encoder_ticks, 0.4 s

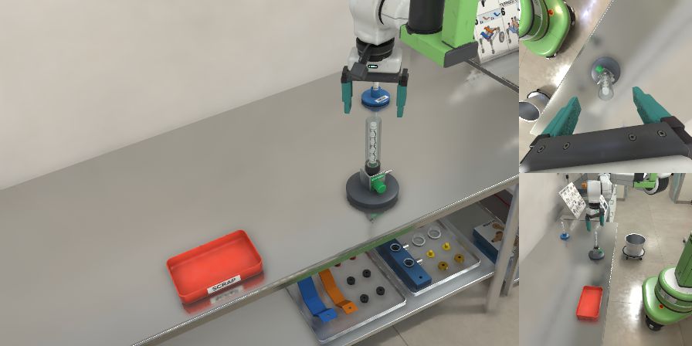R joints 42 87 -91 143 87 -92 142, 667 122 235, 0 0 -100, 66 75 0, 94. Torso joints 470. Base. Camera -91 631 856, 73 -24 -65, -40 -91 -12
2527,3035,1014,3677,3042,1000,3667,94,470,0,0,2048

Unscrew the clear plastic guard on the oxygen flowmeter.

2533,2987,921,3666,2936,1019,3588,54,470,0,0,2048
